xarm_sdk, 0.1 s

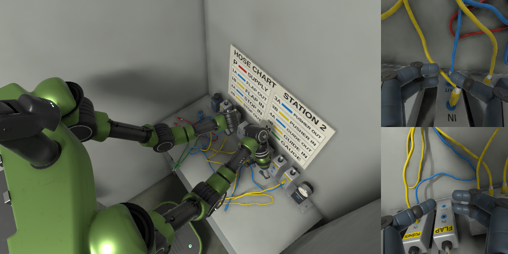R 631 -132 153, 0 0 -100, 17 99 0, 23, tips 0 -21 130, 12 19 130, -12 19 131. L 670 176 71, 14 1 -99, -1 100 1, 15, tips 0 17 130, 12 -16 131, -12 -15 131. Base. Camera 212 -380 1277, 22 48 -85, 83 -54 -10
right.set_servo_cartesian([631.3, -132.4, 153.1, 179.9, 0.1, 170.2])
right.set_gripper_position(157)
right.move_thumb(0.0, -20.9, 129.6)
right.move_index(11.5, 19.5, 130.4)
right.move_middle(-11.5, 19.4, 130.8)
left.set_servo_cartesian([670.3, 175.7, 71.1, 179.6, 8.0, -179.8])
left.set_gripper_position(102)
left.move_thumb(0.0, 16.7, 129.6)
left.move_index(11.5, -16.0, 130.6)
left.move_middle(-11.5, -15.2, 130.5)
base.move(0.0, 0.0, 0.0)

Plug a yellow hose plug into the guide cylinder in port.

right.set_servo_cartesian([631.7, -132.4, 152.8, 180.0, 0.1, 170.2])
right.set_gripper_position(156)
right.move_thumb(0.0, -20.6, 129.5)
right.move_index(11.5, 18.9, 130.2)
right.move_middle(-11.5, 19.1, 130.7)
left.set_servo_cartesian([673.7, 171.9, 73.6, 179.7, 8.1, -180.0])
left.set_gripper_position(106)
left.move_thumb(0.0, 17.2, 130.0)
left.move_index(11.5, -16.6, 130.0)
left.move_middle(-11.5, -15.5, 130.3)
